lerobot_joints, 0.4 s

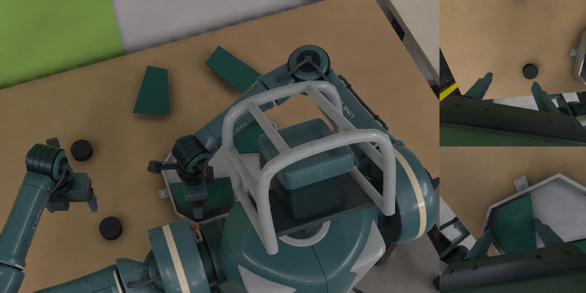R joints 94 -8 -102 100 -88 77 29, 287 118 46, 0 0 -100, 98 -20 0, 87. L joints 112 93 -104 127 -86 97 15, 313 390 131, 0 0 -100, -32 -95 0, 83. Torso joints 379. Base. Camera -300 235 1329, 47 -14 -87, -32 -95 -2
{"right_j1.pos": 94.4, "right_j2.pos": -8.2, "right_j3.pos": -102.3, "right_j4.pos": 99.8, "right_j5.pos": -88.0, "right_j6.pos": 76.8, "right_j7.pos": 28.7, "right_grip.pos": 79, "left_j1.pos": 111.5, "left_j2.pos": 93.0, "left_j3.pos": -103.6, "left_j4.pos": 126.6, "left_j5.pos": -86.1, "left_j6.pos": 97.0, "left_j7.pos": 15.1, "left_grip.pos": 75, "t1.pos": 378.9, "forward.pos": 0.0, "left.pos": 0.0, "turn_left.pos": 0.0}

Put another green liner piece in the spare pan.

{"right_j1.pos": 92.9, "right_j2.pos": -8.4, "right_j3.pos": -104.1, "right_j4.pos": 99.2, "right_j5.pos": -89.5, "right_j6.pos": 75.5, "right_j7.pos": 28.6, "right_grip.pos": 75, "left_j1.pos": 111.5, "left_j2.pos": 93.0, "left_j3.pos": -103.6, "left_j4.pos": 126.6, "left_j5.pos": -86.1, "left_j6.pos": 97.0, "left_j7.pos": 15.1, "left_grip.pos": 75, "t1.pos": 378.9, "forward.pos": -0.1, "left.pos": 0.0, "turn_left.pos": 0.0}
